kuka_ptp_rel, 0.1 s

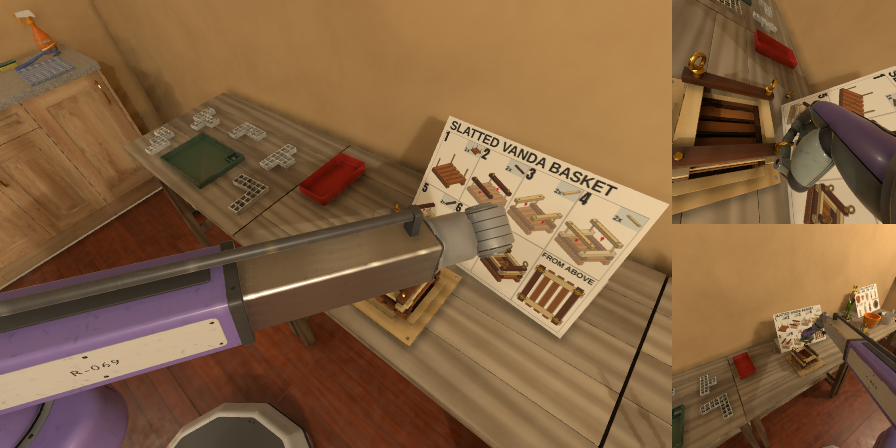R joints 38 81 232 37 -78 -89, 669 -350 878, -1 0 -100, 72 69 -1, 0, tips 18 41 102, 20 52 101, 6 35 85, -8 31 77, -18 32 69. Torso joints 697. Base. Camera 228 -480 1485, 51 45 -73, 54 -83 -14

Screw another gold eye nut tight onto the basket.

PTP_REL {A1 -0.54, A2 -0.35, A3 -20.3, A4 -2.09, A5 6.80, A6 9.79}
GRIP(0.2)
SET_thumb({thumb_x -1.1, thumb_y 0.7, thumb_z 1.2})
SET_middle({middle_x 0.1, middle_y -1.0, middle_z -1.9})
SET_ring({ring_x 0.1, ring_y -0.6, ring_z -1.5})
SET_little({little_x 0.3, little_y -0.3, little_z -1.3})
